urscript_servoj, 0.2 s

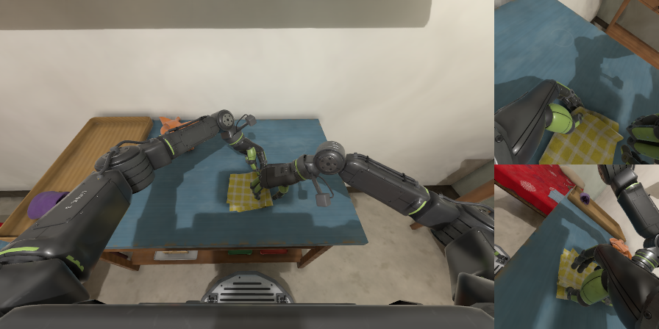R joints 46 46 -59 116 82 -58 -30, 375 -61 825, 1 14 -99, 9 99 14, 36, tips 15 22 124, 24 72 125, 6 72 125, -10 40 66, -22 39 60. L joints 68 11 -80 54 107 -69 11, 484 -45 796, -72 -25 -65, -63 64 45, 1, tips 15 -42 122, 23 -57 125, 7 -58 125, -10 -43 56, -22 -42 51. Torso joints 367. Base. Head 0 51. Camera 99 -1 1330, 62 0 -78, 0 -100 0
servoj([0.7957, 0.7991, -1.0370, 2.0227, 1.4380, -1.0147, -0.5168]) # right
rq_move(160) # right
set_thumb([0.015, 0.022, 0.124]) # right
set_index([0.024, 0.072, 0.125]) # right
set_middle([0.006, 0.072, 0.125]) # right
set_ring([-0.010, 0.040, 0.066]) # right
set_little([-0.022, 0.039, 0.060]) # right
servoj([1.1900, 0.1942, -1.3975, 0.9342, 1.8588, -1.2061, 0.1845]) # left
rq_move(253) # left
set_thumb([0.015, -0.042, 0.122]) # left
set_index([0.023, -0.057, 0.125]) # left
set_middle([0.007, -0.058, 0.125]) # left
set_ring([-0.010, -0.043, 0.056]) # left
set_little([-0.022, -0.042, 0.051]) # left
set_torso([0.367])
set_base([0.000, 0.000, 0.0000])
set_head([0.0018, 0.8985])

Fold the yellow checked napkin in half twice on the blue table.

servoj([0.7984, 0.7971, -1.0387, 2.0222, 1.4346, -1.0181, -0.5102]) # right
set_index([0.024, 0.072, 0.126]) # right
set_little([-0.021, 0.040, 0.060]) # right
rq_move(255) # left
set_thumb([0.017, -0.056, 0.116]) # left
set_index([0.022, -0.050, 0.122]) # left
set_middle([0.005, -0.050, 0.121]) # left
set_base([0.000, 0.000, 0.0001])
set_head([0.0017, 0.8968])
